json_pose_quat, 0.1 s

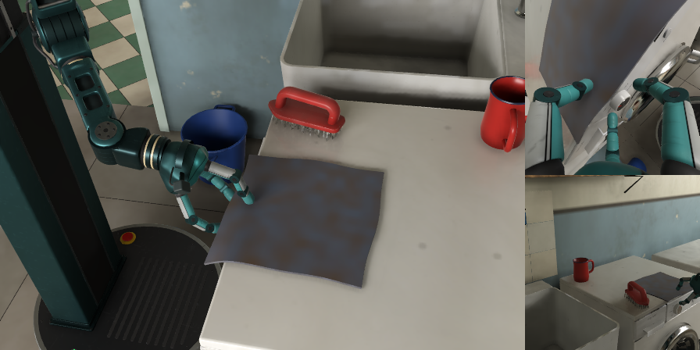R 397 -143 -9, 67 -2 -74, -74 3 -67, 69, tips 0 -42 152, 38 22 153, -38 22 153. Camera 672 -850 807, -20 68 -70, 97 22 -7
{"arm": {"position": [0.397, -0.143, -0.009], "rotation": [0.251, -0.648, 0.671, -0.259], "gripper": 0.069, "thumb": [0.000, -0.042, 0.152], "index": [0.038, 0.022, 0.153], "middle": [-0.038, 0.022, 0.153]}}

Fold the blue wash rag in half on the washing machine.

{"arm": {"position": [0.406, -0.140, 0.009], "rotation": [0.248, -0.641, 0.678, -0.263], "thumb": [0.000, -0.041, 0.152]}}
